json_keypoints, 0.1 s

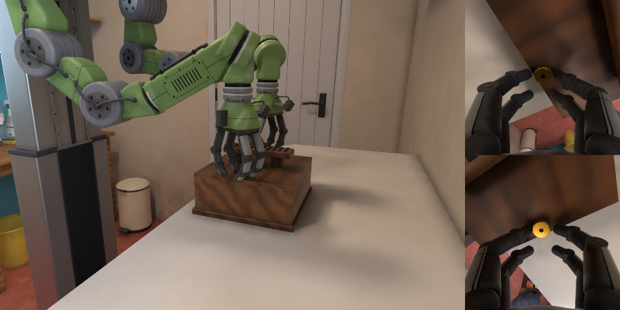R 529 -122 119, 0 0 -100, 90 -43 0, 29, tips 19 -21 146, 18 23 146, -18 22 146, -18 -22 147. L 522 118 117, 0 0 -100, -51 -86 0, 30, tips 18 23 146, 18 -23 146, -18 -22 147, -18 22 147. Base. Camera 763 -740 333, -36 90 -26, 93 37 0
{"right": {"points": [528.6, -122.2, 238.6, 506.7, -111.9, 118.5, 550.9, -132.7, 118.6], "thumb": [18.7, -21.4, 146.5], "index": [18.4, 23.5, 146.2], "middle": [-18.4, 22.0, 146.5], "ring": [-18.4, -22.1, 146.5]}, "left": {"points": [521.8, 118.8, 237.2, 509.4, 96.9, 117.2, 534.9, 139.8, 117.1], "thumb": [18.5, 22.8, 146.3], "index": [18.4, -23.2, 146.3], "middle": [-18.4, -21.6, 146.7], "ring": [-18.4, 21.9, 146.6]}, "base": [0.0, 0.0, 0.000]}

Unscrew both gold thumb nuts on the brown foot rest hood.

{"right": {"points": [528.5, -122.3, 238.6, 510.3, -113.7, 118.6, 547.0, -130.9, 118.6], "thumb": [18.7, -16.4, 146.5], "index": [18.4, 19.5, 146.2], "middle": [-18.4, 17.0, 146.5], "ring": [-18.4, -17.1, 146.5]}, "left": {"points": [521.7, 118.8, 237.2, 511.1, 100.0, 117.3, 532.9, 136.7, 117.2], "thumb": [18.5, 18.8, 146.3], "index": [18.4, -19.2, 146.3], "middle": [-18.4, -16.6, 146.7], "ring": [-18.4, 16.9, 146.6]}, "base": [-0.1, 0.0, 0.000]}
